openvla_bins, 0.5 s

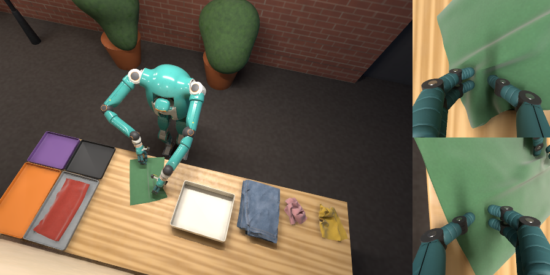R -477 188 1763, 19 85 49, -18 52 -83, 20, tips 0 -18 145, 12 18 147, -12 18 146. L -371 386 1660, -48 70 54, 18 -52 83, 19, tips 0 18 146, 12 -18 147, -12 -18 147. Base. Camera 2483, 5 -48 -87

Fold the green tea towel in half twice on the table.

128 128 129 128 128 128 48 128 126 129 128 128 128 128 128 128 128 129 129 128 128 128 46 128 130 129 128 128 128 128 128 128 128 128 128
